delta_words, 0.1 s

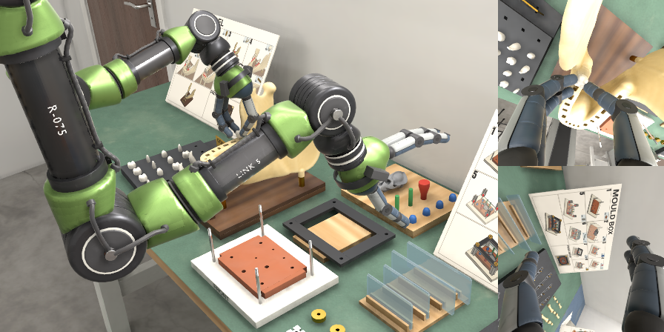R 216 548 883, 81 48 34, 41 -87 27, 126, tips 0 -75 146, 12 74 147, -12 74 147. L -88 652 1320, 0 100 0, 86 0 -51, 11, tips 0 12 145, 12 -13 145, -12 -18 147. Base. Camera 809, -5 49 87, 100 10 0

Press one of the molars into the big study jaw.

R right 0t500500500i500500500m500500500 L away 1 close 11t500495499i500508497m500500500 B500500500
